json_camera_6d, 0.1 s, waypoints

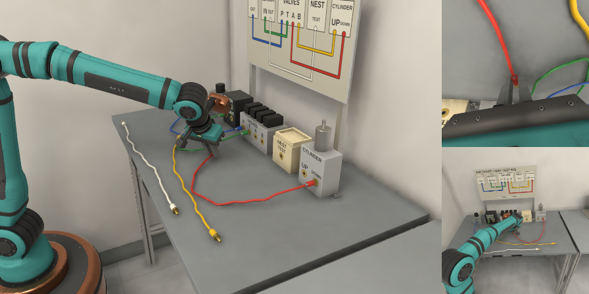R -26 16 1143, 25 64 73, -85 -21 48, 13. Camera 558, -4 -89 -45
{"arm": {"position": [-0.026, 0.016, 1.143], "rotation": [-0.460, 0.742, -0.487, -0.851, -0.211, 0.481], "gripper": 0.013}}

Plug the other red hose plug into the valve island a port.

{"arm": {"position": [0.033, -0.048, 1.155], "rotation": [-0.690, 0.660, -0.299, -0.624, -0.332, 0.707], "gripper": 0.000}}
